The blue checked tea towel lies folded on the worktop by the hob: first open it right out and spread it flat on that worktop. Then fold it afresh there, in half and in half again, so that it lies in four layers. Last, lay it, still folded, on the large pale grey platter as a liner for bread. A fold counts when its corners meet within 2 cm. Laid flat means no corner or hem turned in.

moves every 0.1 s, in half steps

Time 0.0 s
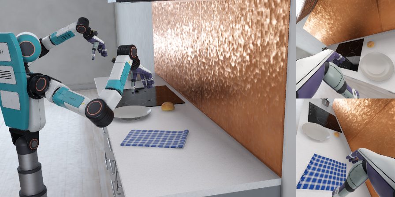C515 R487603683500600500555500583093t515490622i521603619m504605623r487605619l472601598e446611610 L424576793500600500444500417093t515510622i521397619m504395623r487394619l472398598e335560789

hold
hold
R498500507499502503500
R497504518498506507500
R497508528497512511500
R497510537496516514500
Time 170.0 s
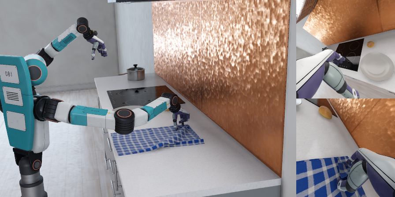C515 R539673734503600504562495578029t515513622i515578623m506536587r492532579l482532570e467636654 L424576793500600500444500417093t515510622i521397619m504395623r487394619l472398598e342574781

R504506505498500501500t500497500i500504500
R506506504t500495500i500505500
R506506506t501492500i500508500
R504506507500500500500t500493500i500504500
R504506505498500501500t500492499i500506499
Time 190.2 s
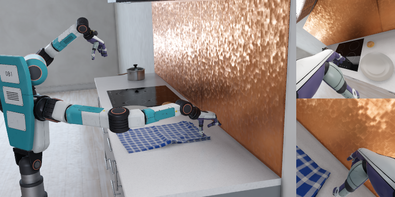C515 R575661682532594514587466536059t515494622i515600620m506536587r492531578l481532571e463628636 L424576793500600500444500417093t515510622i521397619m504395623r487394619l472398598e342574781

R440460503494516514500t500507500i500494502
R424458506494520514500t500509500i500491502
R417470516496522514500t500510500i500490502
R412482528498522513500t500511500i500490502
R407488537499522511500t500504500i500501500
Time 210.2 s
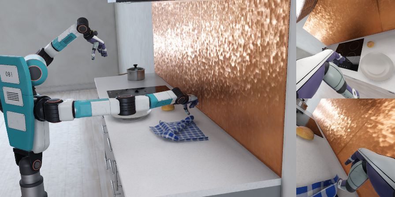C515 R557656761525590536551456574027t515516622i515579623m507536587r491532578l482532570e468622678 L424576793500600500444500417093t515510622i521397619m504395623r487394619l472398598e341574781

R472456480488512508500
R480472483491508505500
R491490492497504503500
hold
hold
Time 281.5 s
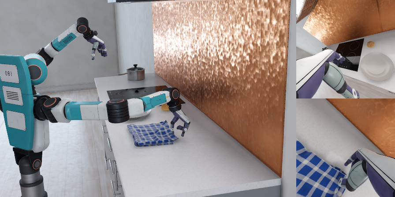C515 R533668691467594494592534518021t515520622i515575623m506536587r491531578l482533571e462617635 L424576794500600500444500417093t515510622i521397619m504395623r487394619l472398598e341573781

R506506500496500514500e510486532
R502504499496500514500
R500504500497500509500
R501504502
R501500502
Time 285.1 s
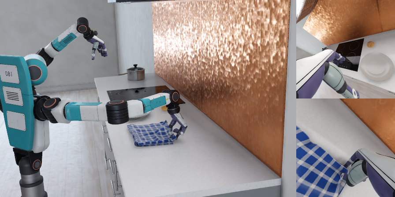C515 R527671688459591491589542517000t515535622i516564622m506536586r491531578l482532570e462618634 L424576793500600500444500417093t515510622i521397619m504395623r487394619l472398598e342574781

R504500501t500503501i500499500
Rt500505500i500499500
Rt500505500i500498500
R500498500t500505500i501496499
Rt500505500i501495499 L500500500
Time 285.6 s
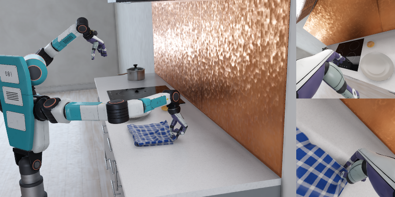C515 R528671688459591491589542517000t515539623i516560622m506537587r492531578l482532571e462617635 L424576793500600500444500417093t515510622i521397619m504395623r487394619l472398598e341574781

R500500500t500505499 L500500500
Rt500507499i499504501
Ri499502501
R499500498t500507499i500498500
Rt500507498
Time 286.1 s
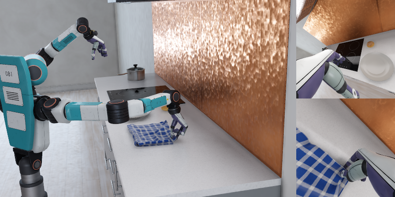C515 R528671688459591491589542517000t516541624i516559622m506538588r492531578l482532571e462617634 L424576793500600500444500417093t515510622i521397619m504395623r487394619l472398598e342574781

R498498501i501495499
Ri501495499
Rt499507498
Ri500495499
hold
Rt499499498i500499500
R497498499t499495497i499503501
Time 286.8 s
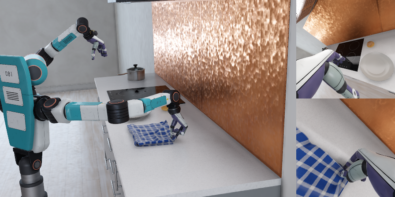C515 R528671688459591491589542517000t516539623i517556621m506537587r492531578l482532571e462617634 L424576793500600500444500417093t515510622i521397619m504395623r487394619l472398598e341574781

R497496499t499507498i500498500
Rt500506499i501496499
Rt500505500
Rt500507499i501496499
hold
Ri500496499
Rt499508498
hold
Ri501496499
Rt500508498
Ri501496499
hold
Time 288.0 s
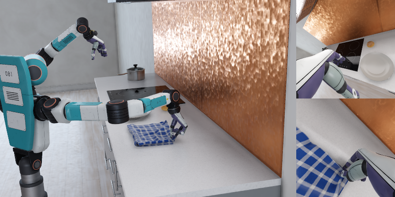C515 R527671688459591491589542517000t516539624i517554620m506538588r492531578l482532571e462617634 L424576793500600500444500417093t515510622i521397619m504395623r487394619l472398598e341574781

Ri500496499
Rt499506498
Rt500513495i501494498r500500499l501500500
Rt502525488i503483493m500498496r500499496l501500497
Rt504535480i505473486l502499496
Rt504537479i505471484m500498496r500499496l502499496
Rt504536479i505471484m501498496r500499496l502499496
Rm501498496r500499496l501499496
Rr500499496l501499496
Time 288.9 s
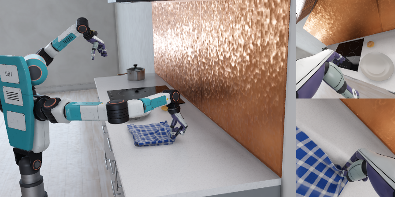C515 R527671688459591491589542517000t515541624i517553620m506537586r492530573l483531564e462617634 L424576793500600500444500417093t515510622i521397619m504395623r487394619l472398598e341574781

Rm500498496r500499496l501499496
Rm500498496r500499496
Rm500498496r500499496l500500498
Rr500499496
Rm501498496r500500496l500501499
Rl500501499
Rr500500497l500501499
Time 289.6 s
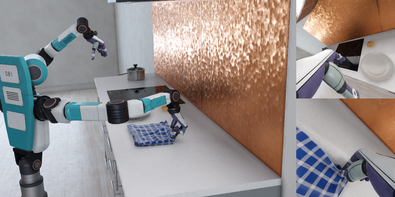C515 R527671688459591491589542517000t515541624i517553620m506538584r492528565l483531557e462617634 L424576793500600500444500417093t515510622i521397619m504395623r487394619l472398598e341574781

R498500501m500498496r500500497
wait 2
R500498500m500498496
hold
R494494496
R486486490501500497500m501499496
R482482483
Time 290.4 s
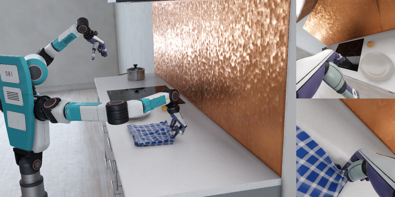C515 R527670688459591491589542517000t514541624i517553620m506537582r492528564l483531557e461618632 L424577794500600500444500417093t515510622i521397619m504395623r487394619l472398598e341574781

R481482479501502497500m500499496
R481490481501504497500m500499496 L500500500
R480494483501504496500m500499496 L501500504
R479496481501504496500m500499496 L498498501
R478496478501504497500m500499496 L497498499
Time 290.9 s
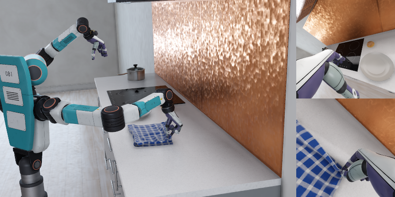C515 R521667682463593494591538515000t514541624i517553620m506537578r492528564l483531557e457623624 L424576793500600500444500417093t515510622i521397619m504395623r487394619l472398598e342574781

R484496482499504498500
R493498492m501499497
R499500496
Rm500498498
Rm500498498
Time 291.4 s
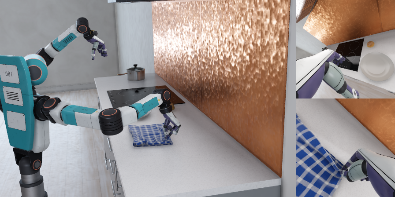C515 R519667680464593494592537513000t514541623i517553620m507536575r492528564l483531557e456625621 L424576793500600500444500417093t515510622i521397619m504395623r487394619l472398598e342574781

hold
Rm500499497
R500500500
R507504502501502497500
R516508503501502496500m501499498
R520510502502502493500
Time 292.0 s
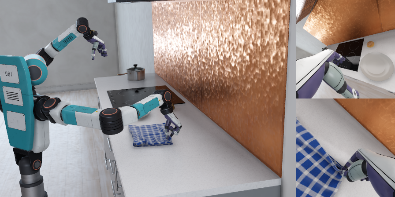C515 R521668680465594495593535512000t514541623i517553620m507534573r492528564l483531557e456624622 L424576793500600500444500417093t515510622i521397619m504395623r487394619l472398598e342574781

R518512503501502491500m500499498
R513512502501504489500
R509512503503504489500t506534481i506472485
R506508500502502487500t505526486i504480490m500499501r499501501l500500502
R502502499503500482500t503513494i501491497m500500505r499501506l500500505e486520483
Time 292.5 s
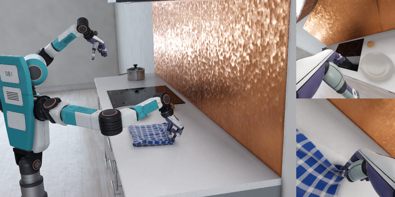C515 R525671681476597497596524511000t513542623i517551620m506534573r492529566l483531558e455625621 L424576793500600500444500417093t515510622i521397619m504395623r487394619l472398598e342574781

R502500499503500482500t502498498i499504501m500501509r499502511l500500510
R506500500503500484500t502500499i500503501l500501508
R510500499501500485500t502498499i499507502r500502506
R511498501501500483500t501501499i499503501m500501503r500501503l500501502
R511498501503500482500t501497499i499505501m500501503l500501505
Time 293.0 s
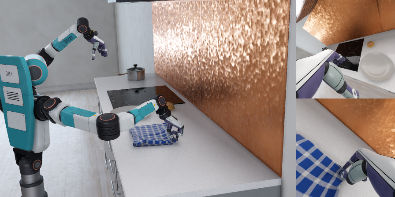C515 R528671681492600499599508511000t515539622i516557621m506535581r491531577l482532567e452629617 L424577794500600500444500417093t515510622i521397619m504395623r487394619l472398598e342574781

R511498501503500484500t500494500i499505501m500501503r500500501l500501504
R513496502501500485500t500491500i499507501m500501505
R513496502501500485500t500490500i499509501
R508480499501500489500t500491500i499509501
R501462497t499500500i500499500
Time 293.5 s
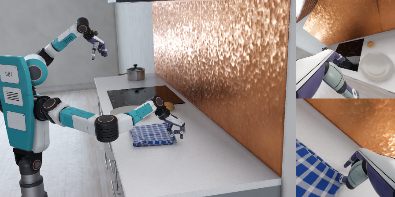C515 R531668681504600500599496511011t515527622i515569623m506536587r491531578l482532570e451630616 L424576793500600500444500417093t515510622i521397619m504395623r487394619l472398598e342574781

R494446502t500499500i500499500
R485442507501500497500t500497500i500503500e501504502
R459454517501500496500t500492500i500508500e494512494
R435472525500498494500t500490500i500510500e491514490 L497498499
R422482532502498493500t500492500i500508500e487514485
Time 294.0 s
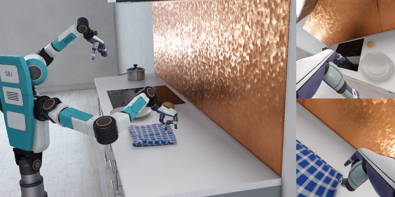C515 R521657686508600501599492512021t515520622i515576623m506536587r491531578l482532570e450632615 L424576793500600500444500417093t515510622i521397619m504395623r487394619l472398598e342574781

R423486529502498493500e487514487
R449490519
hold
hold
R501500502500500500500
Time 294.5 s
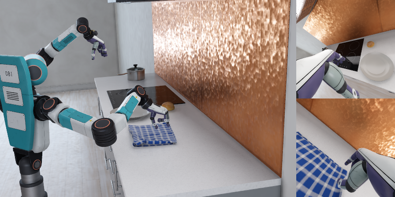C515 R513655689511599501599489513026t515517622i515579623m506536587r491531578l482532570e448633613 L424576793500600500444500417093t515510622i521397619m504395623r487394619l472398598e342574781

R498500501
hold
hold
hold
R500498500
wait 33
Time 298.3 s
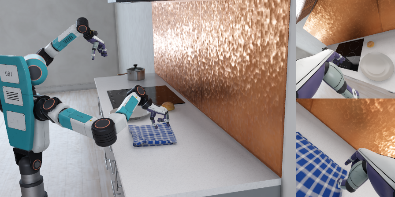C515 R513655689511599501599489513026t515516622i515579623m506536587r491531578l482532570e449633613 L424576793500600500444500417093t515510622i521397619m504395623r487394619l472398598e342574781

hold
hold
hold
hold
hold
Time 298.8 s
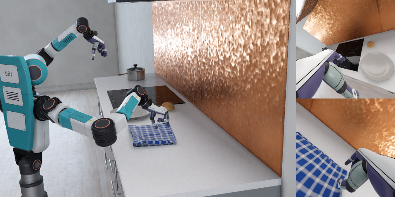C515 R513655689511599501599489513026t515516622i515579623m506536587r491531578l482532570e448633613 L424576793500600500444500417093t515510622i521397619m504395623r487394619l472398598e341574781

hold
hold
hold
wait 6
R494502508498484501500t500494500i500506499
R488506516496470501500t500490500i500510499
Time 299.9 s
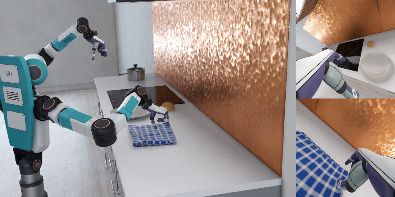C515 R512656691510599501597490521031t515513622i515582623m506536587r491531578l482532570e448633613 L424576794500600500444500417093t515510622i521397619m504395623r487394619l472398598e342574781

R485506518497466503500t500488500i500512498
R485506518499466503500t500488500i500511498
R487508519499464503500t500489500i500510498
R486508521497464503500t500489500i500510498 L499500503
R486506521499464503500t500490500i500509498e501506502
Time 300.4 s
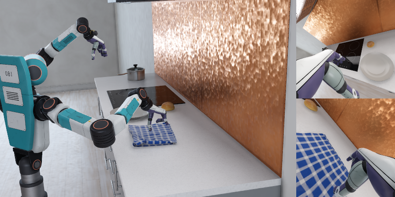C515 R508658696507600501585493552058t515495622i515600620m506536587r491531578l482532570e447634611 L424576793500600500444500417093t515510622i521397619m504395623r487394619l472398598e342574781

R486506521499466503500
R487508519499466503500
R487506519496466501500
R486506515497466503500
R487506517499464503500
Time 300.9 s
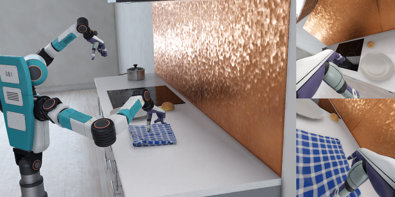C515 R504660701505600501564496577065t515490622i515604618m506536587r491531578l482532570e448633612 L424576793500600500444500417093t515510622i521397619m504395623r487394619l472398598e342574781

R485506519499464503500
R485506519497466503500
R485508519497466503500
R487508519499466503500
R487508519499466503500
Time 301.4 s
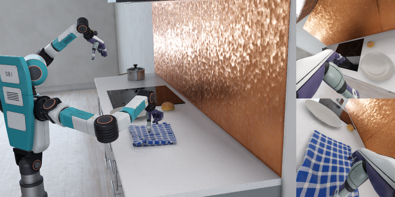C515 R501663707502600500535499594065t515490622i515604618m506536587r491531578l482532570e451630615 L424576793500600500444500417093t515510622i521397619m504395623r487394619l472398598e342574781

R485506519497464503500
R485506519496464501500
R487508519498466501500
R488512516499470503500
R490518514499474503500
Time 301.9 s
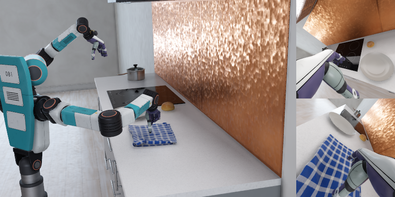C515 R497665711501600498506502600065t515490622i515604618m506536587r491531578l482532570e455626620 L424576793500600500444500417093t515510622i521397619m504395623r487394619l472398598e342574781

R492532509498484501500
R497542503
R499530498
R499508498
L497498499
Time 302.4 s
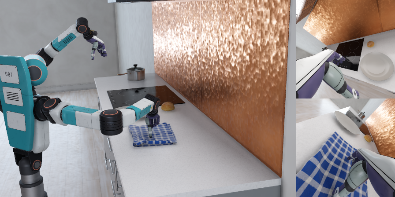C515 R496672713501600497499503600065t515490622i515604618m506536587r491531578l482532570e456625622 L424576793500600500445500417093t515510622i521397619m504395623r487394619l472398598e341574781

R500498500
hold
hold
R499504498
R500512500
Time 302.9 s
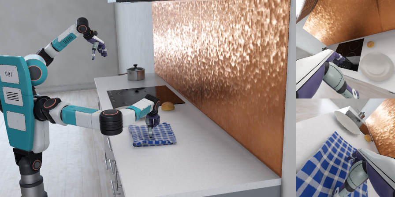C515 R497673713501600497499503600065t515490622i515604618m506536587r491531578l482532570e456625622 L424576793500600500444500417093t515510622i521397619m504395623r487394619l472398598e342574781

R498514501
R498508501
R497506499
Ri501500500
R499506498
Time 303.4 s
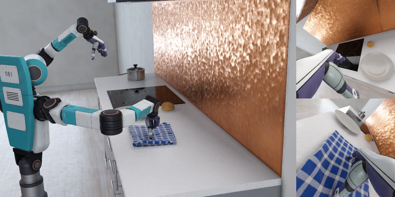C515 R497674713501600497499503600066t514489622i515604618m506536587r491531578l482532570e456625622 L424576793500600500444500417093t515510622i521397619m504395623r487394619l472398598e342574781

R499506498501502502500
R499506498501506502500
R499508498500512500500t502502500
R499506498500520500500t502502501
R499506498501526502500t504502501i500499500
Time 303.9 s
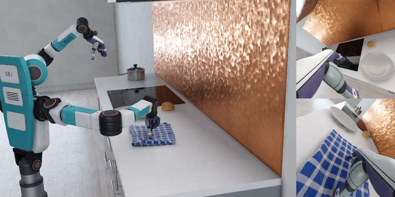C515 R497674713500600497511503599066t513489622i516604618m506536587r491531578l482532570e455626621 L424576793500600500444500417093t515510622i521397619m504395623r487394619l472398598e342574781

R499506498501530502500
R499506498500532500500i499499500
R499506498500532500500t505502501
R499506498502534499500i499499500
R499506498502534499500t505503501
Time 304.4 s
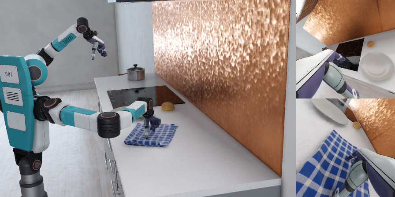C515 R497674713499600497539503592066t514489622i516603618m506536587r491531578l482532570e453627618 L424576793500600500444500417093t515510622i521397619m504395623r487394619l472398598e342574781

R499506498500530500500i499498500
R499506498500520500500i499497501
Rt505503501i499495501
Ri500494502
Rt504504501i500493502
Ri501493502
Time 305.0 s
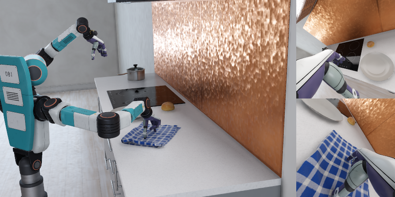C515 R497674713499600497549503587064t515489622i515600619m506536587r491531578l482532570e453627618 L424576793500600500444500417093t515510622i521397619m504395623r487394619l472398598e342574781

Ri501493502
Ri501493502
hold
hold
Rt502504501
Rt501504501
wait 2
Rt501504501i501497500
Rt500504501
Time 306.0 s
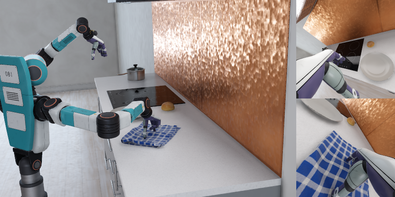C515 R497674713499600498549502587061t516490622i516595621m506536587r491531578l482532570e453627618 L424576793500600500444500417093t515510622i521397619m504395623r487394619l472398598e342574781

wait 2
Rt500504501
Ri500496501
Rt499504501i500495501
hold
Ri500494501
Ri501495501
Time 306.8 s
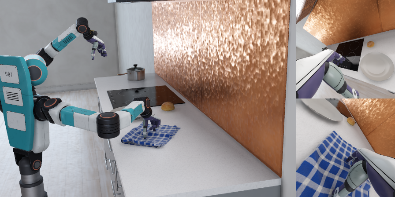C515 R497674713499600497549503587060t515490622i516594620m506536587r491531578l482532570e453627618 L424576793500600500444500417093t515510622i521397619m504395623r487394619l472398598e342574781

hold
hold
Rt499503501
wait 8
R499508496500504500500t498503500
R497508497501512502500
R497508497501520502500
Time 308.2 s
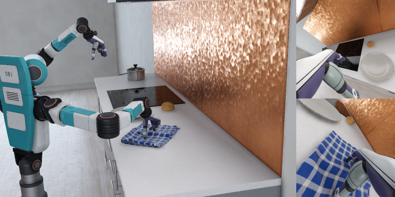C515 R496674713499600498553502585059t513490622i516593621m506536587r491531578l482532570e453627617 L424576793500600500444500417093t515510622i521397619m504395623r487394619l472398598e342574781

R499506498500526500500t501503501i500496501
R499508498498532501500t503502501
R499508498499536503500
R501508496501538502500t504501501
R501508496500538500500t504501501i499499500
